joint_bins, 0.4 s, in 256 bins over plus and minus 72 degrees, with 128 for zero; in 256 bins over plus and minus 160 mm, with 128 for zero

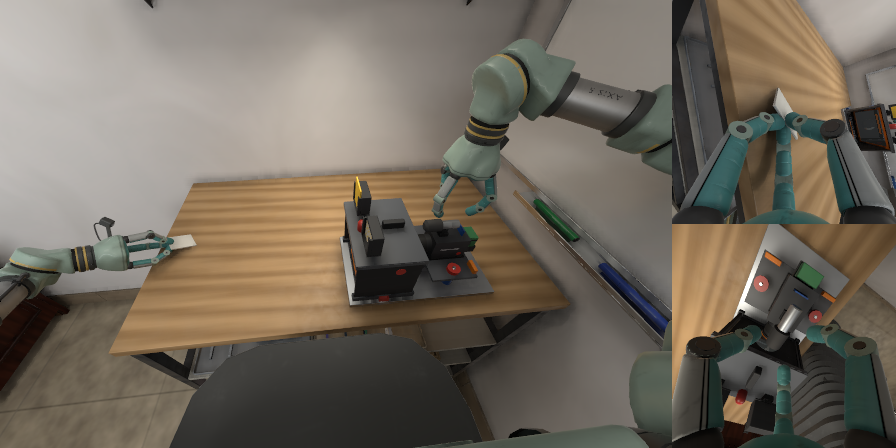R joints 106 53 -93 105 -119 120 11, 471 -291 997, 0 0 -100, -100 0 0, 59, tips 0 -38 147, 32 19 146, -33 19 146. L joints 43 57 -48 52 -62 75 -114, 586 419 805, 52 -74 -42, 25 -35 91, 0, tips 0 10 146, 5 -4 145, -6 -4 146. Torso joints 306. Base. Head -6 46. Camera 106 -7 1342, 69 -7 -72, -10 -100 0

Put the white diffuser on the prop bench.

128 128 128 128 128 128 128 107 128 128 128 128 128 128 128 128 128 128 128 128 129 128 127 129 0 128 128 128 128 128 128 128 128 128 128 128 128 128 128 128
